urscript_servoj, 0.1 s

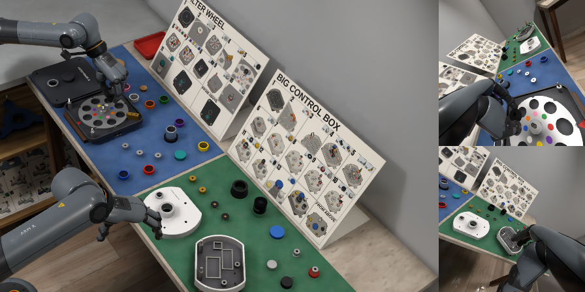R joints 73 121 -59 120 -77 60 -156, 465 -317 1073, 0 0 -100, 100 0 0, 96, tips 17 -13 122, 29 106 123, 6 107 125, -18 107 121. L joints 34 79 -23 112 96 -65 -14, 564 272 953, 0 0 -100, -64 77 0, 10, tips 16 -27 123, 25 -64 125, 6 -45 63, -14 -43 56. Torso joints 575. Base. Camera 291 -1117 2180, 30 64 -71, 93 -35 8
servoj([1.2665, 2.1040, -1.0259, 2.0920, -1.3458, 1.0484, -2.7241]) # right
rq_move(0) # right
set_thumb([0.017, -0.013, 0.122]) # right
set_index([0.029, 0.106, 0.123]) # right
set_middle([0.006, 0.107, 0.125]) # right
set_ring([-0.018, 0.107, 0.121]) # right
servoj([0.5872, 1.3774, -0.3992, 1.9611, 1.6753, -1.1360, -0.2494]) # left
rq_move(228) # left
set_thumb([0.016, -0.027, 0.123]) # left
set_index([0.025, -0.064, 0.125]) # left
set_middle([0.006, -0.045, 0.063]) # left
set_ring([-0.014, -0.043, 0.056]) # left
set_torso([0.575])
set_base([0.000, 0.000, 0.0000])

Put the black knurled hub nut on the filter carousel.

servoj([1.2661, 2.1026, -1.0256, 2.0914, -1.3478, 1.0486, -2.7231]) # right
servoj([0.5009, 1.4412, -0.3446, 2.0188, 1.7163, -1.1018, -0.2558]) # left
rq_move(255) # left
set_thumb([0.018, -0.036, 0.122]) # left
set_index([0.024, -0.056, 0.123]) # left
set_ring([-0.013, -0.043, 0.056]) # left
set_base([0.000, 0.000, -0.0001])
